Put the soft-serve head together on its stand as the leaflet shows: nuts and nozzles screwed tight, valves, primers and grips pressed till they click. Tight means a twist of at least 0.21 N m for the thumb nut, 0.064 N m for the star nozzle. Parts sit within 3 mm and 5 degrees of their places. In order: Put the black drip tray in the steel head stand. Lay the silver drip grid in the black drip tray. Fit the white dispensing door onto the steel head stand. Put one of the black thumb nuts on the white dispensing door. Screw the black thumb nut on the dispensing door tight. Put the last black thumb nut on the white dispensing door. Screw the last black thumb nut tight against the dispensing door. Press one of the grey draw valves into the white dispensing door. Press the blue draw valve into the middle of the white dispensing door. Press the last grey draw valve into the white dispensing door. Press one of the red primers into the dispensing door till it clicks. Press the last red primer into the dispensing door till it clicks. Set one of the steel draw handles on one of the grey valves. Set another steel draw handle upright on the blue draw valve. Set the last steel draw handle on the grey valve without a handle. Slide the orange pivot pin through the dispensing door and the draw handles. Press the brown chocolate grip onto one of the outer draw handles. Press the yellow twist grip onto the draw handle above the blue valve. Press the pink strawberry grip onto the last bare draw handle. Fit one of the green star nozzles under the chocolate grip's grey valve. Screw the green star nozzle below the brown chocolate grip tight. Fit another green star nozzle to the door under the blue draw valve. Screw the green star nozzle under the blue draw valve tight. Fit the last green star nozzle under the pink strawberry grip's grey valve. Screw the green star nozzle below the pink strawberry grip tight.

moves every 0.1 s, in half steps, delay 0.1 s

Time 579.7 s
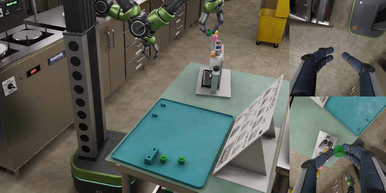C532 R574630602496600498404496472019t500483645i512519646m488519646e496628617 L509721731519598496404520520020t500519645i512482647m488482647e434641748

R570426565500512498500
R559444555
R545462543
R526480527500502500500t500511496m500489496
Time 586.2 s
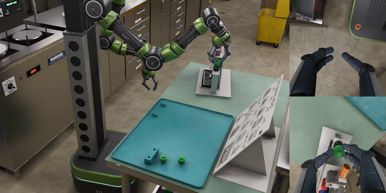C532 R590677616496600499402496480019t500483645i512519646m488519646e509676623 L509780731519598496404520520020t500519645i512482647m488482647e434699748

R498512502
R498510502
R498508500
R498498500
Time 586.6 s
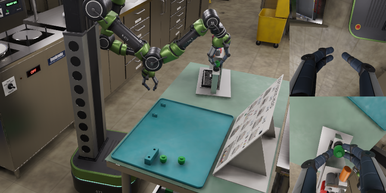C532 R590678616496600499402496480019t500483645i512519646m488519646e509677623 L509780731519598496404520520020t500519645i512482647m488482647e434699748

hold
hold
hold
hold
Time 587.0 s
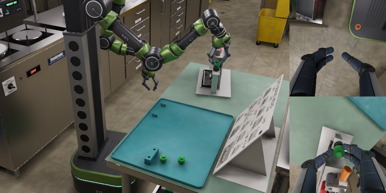C532 R590678616496600499402496480019t500483645i512519646m488518646e509676623 L509780731519598496404520520020t500519645i512482647m488482647e434699748

hold
Rt500506498i500493498m500493498
Rt500501500i500499500m500499500
Rt500499500i500501500m500501500
Rt500498500i500503500m500503500
Rt500497500i500504500m500504500
Rt500493500i500506500m500506500
Rt500493500m500506500
Ri500503500m500503500
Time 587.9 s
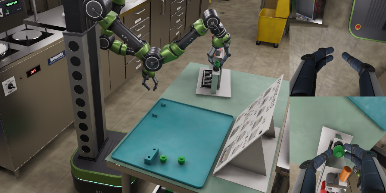C532 R590678616496600499402496480028t500478645i512523647m488523646e509676623 L509780731519598496404520520020t500519645i512482647m488482647e434699748

Ri500501500
hold
R498496500
R498488500
R498478500
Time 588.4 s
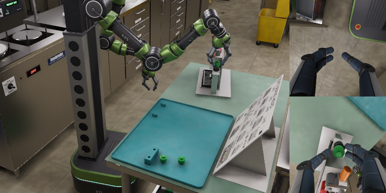C532 R590678616496600499402496480036t500473645i512526647m488526646e509676623 L509780731519598496404520520020t500519645i512482647m488482647e434699748

R496464499
R496460499
R498470500
hold
